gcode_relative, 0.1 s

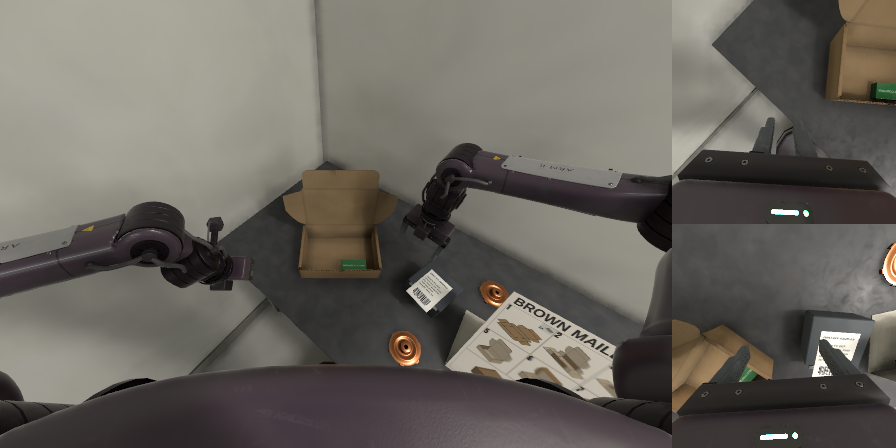R 485 -245 145, 0 0 -100, -70 -71 0, 100. L 376 240 181, 34 0 -94, -1 -100 0, 26. Base. Head 0 53. Camera 130 0 712, 60 0 -80, 0 -100 0

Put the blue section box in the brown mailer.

T1 G91 G1 X-2.1 Y-27.8 Z0.5 A0.2 B0.0 C-4.2 S99.7
